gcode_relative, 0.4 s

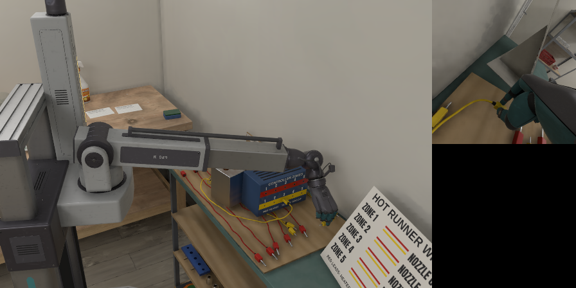R 825 -104 902, 3 8 -100, 25 -97 -7, 0, tips 15 40 121, 16 60 122, 7 32 70, -7 28 63, -17 31 56. Base. Camera 249 -1257 1884, 13 87 -48, 99 -14 1

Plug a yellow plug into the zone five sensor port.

G91 G1 X-12.8 Y5.4 Z-2.1 A1.0 B-0.4 C-15.3 S0.0
